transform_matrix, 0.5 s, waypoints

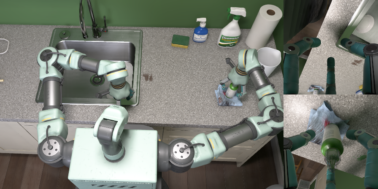R 463 -510 992, 0 0 -100, 0 -100 0, 69, tips 0 -43 147, 37 21 146, -37 21 147. L 334 20 1069, 0 0 -100, 54 84 0, 46, tips 0 31 147, 27 -15 146, -27 -15 146. Camera -235 -117 2169, 48 4 -88, 4 -100 -2
right matrix: 1.000 0.001 -0.002 0.463 0.001 -1.000 -0.002 -0.510 -0.002 0.002 -1.000 0.992; gripper: 0.069; thumb: 0.000 -0.043 0.147; index: 0.037 0.021 0.146; middle: -0.037 0.021 0.147
left matrix: -0.839 0.545 -0.001 0.334 0.545 0.839 0.003 0.020 0.002 0.002 -1.000 1.069; gripper: 0.046; thumb: 0.000 0.031 0.147; index: 0.027 -0.015 0.146; middle: -0.027 -0.015 0.146

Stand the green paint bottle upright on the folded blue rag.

right matrix: 1.000 0.001 -0.002 0.453 0.001 -1.000 -0.003 -0.503 -0.002 0.003 -1.000 1.096; gripper: 0.070; middle: -0.037 0.022 0.147
left matrix: -0.839 0.545 -0.001 0.334 0.545 0.839 0.003 0.019 0.002 0.002 -1.000 1.070; index: 0.027 -0.015 0.147; middle: -0.028 -0.016 0.147
